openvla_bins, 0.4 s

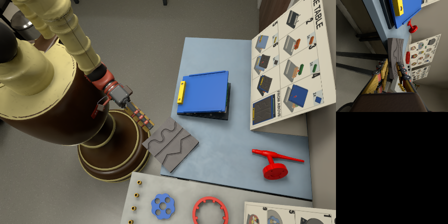R -78 48 833, 70 72 5, 18 -11 -98, 26. Camera 793, -13 -40 -91

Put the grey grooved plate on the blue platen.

129 131 130 116 141 126 51
